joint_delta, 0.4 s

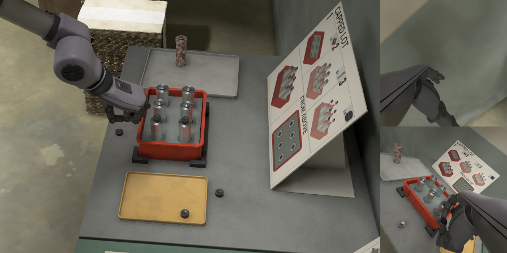R joints -54 36 111 34 -18 -11, 164 -389 932, -1 0 -100, 95 32 -1, 7, tips 15 30 108, 22 60 109, 5 45 63, -12 43 55, -28 41 51. L joints 21 20 73 22 -58 -7, 592 424 1036, 0 0 -100, -100 0 0, 96, tips 15 12 123, 26 -105 124, 5 -106 125, -16 -106 122, -40 -102 103. Torso joints 705. Base. Camera 345 -1256 1751, -3 73 -69, 100 8 4

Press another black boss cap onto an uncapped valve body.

R594231497056368885493t501506498i500495497m500500500r500500500l500500500 L500500499499500500500 B500500500
